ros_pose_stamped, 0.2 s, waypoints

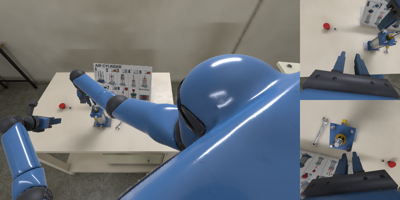R 705 -202 170, 0 0 -100, 45 90 0, 18. L 723 9 207, 31 -48 -82, -84 -54 0, 30. Base. Head -48 52. Camera 81 -56 877, 41 -46 -79, -74 -67 0
right_pose: {position: {x: 0.7046, y: -0.2025, z: 0.1703}, orientation: {x: -0.229, y: -0.973, z: -0.001, w: 0.001}}
right_gripper: {position: 0.0182}
left_pose: {position: {x: 0.7228, y: 0.0091, z: 0.2070}, orientation: {x: 0.838, y: -0.456, z: 0.262, w: 0.144}}
left_gripper: {position: 0.0304}
base: {forward: 0.0000, left: 0.0000, turn_left: 0.000}
head: {pan: -0.839, tilt: 0.908}

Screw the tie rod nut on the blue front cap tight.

right_pose: {position: {x: 0.7066, y: -0.1897, z: 0.1707}, orientation: {x: 0.022, y: -1.000, z: -0.002, w: 0.001}}
left_pose: {position: {x: 0.7221, y: 0.0096, z: 0.2072}, orientation: {x: 0.838, y: -0.456, z: 0.263, w: 0.144}}
base: {forward: -0.0002, left: 0.0000, turn_left: 0.000}
head: {pan: -0.837, tilt: 0.908}
